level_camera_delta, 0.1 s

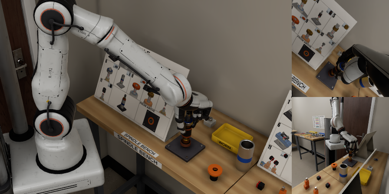R 156 964 1129, 1 100 3, 58 -3 81, 27, tips 22 41 176, 34 88 178, 9 90 178, -14 59 81, -31 59 73. Base. Camera 1078, 0 60 80, 100 -1 0

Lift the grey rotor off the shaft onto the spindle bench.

R501456500500500500485t501517496i499492498m500493497r500502498l500500499 B500500500
